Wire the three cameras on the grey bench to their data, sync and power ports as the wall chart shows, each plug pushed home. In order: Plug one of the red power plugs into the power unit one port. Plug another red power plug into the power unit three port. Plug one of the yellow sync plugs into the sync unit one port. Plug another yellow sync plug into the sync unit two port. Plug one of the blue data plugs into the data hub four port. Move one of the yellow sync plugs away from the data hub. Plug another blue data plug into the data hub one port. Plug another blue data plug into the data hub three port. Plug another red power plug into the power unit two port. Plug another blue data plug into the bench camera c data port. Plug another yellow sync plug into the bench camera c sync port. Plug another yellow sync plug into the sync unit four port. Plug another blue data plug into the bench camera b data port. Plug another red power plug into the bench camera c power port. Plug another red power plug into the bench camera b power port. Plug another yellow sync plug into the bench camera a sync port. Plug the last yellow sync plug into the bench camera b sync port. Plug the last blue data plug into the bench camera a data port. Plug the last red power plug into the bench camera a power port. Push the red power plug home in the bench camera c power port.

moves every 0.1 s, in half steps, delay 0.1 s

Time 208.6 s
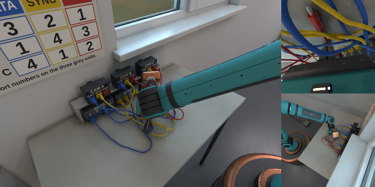C542 R507624364500579561400500500003

R517484543
R518470545
R516452533
R513436515
R510426499
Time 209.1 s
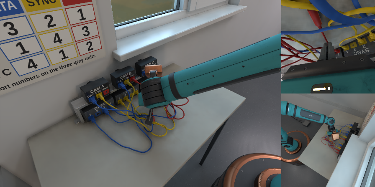C542 R510619371500579561400500500003

R507420489
R507418483
R508418479
R511422476
R514428472
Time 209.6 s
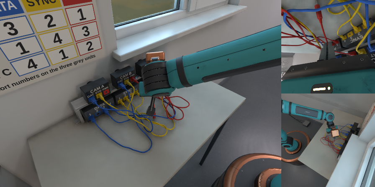C542 R511604368500579561400500500003

R513442475
hold
hold
hold
hold
